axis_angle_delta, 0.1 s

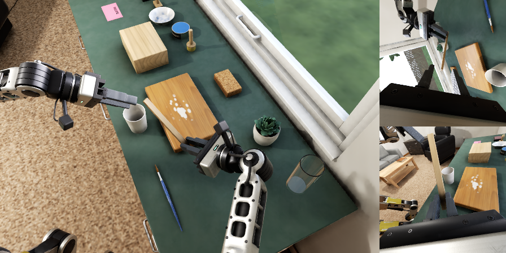R 488 -310 176, 23 87 -44, 97 -26 0, 15. L 492 -155 287, 39 -76 -53, 16 62 -77, 42. Camera 154 -461 829, 50 21 -84, 35 -94 -3

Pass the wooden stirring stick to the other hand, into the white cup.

right position: 0.0 0.0 0.0; gripper: 0.0
left position: 0.1 -0.3 -0.2
